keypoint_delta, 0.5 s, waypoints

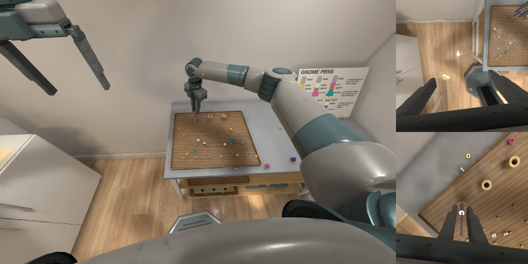R -13 549 590, 0 100 0, 69 0 -73, 22. L -326 208 319, 0 100 0, 98 0 18, 128. Base. Camera 1457, 0 79 62, 100 0 0

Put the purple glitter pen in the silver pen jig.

R499507499516500484486500516 L500500500 B500500500
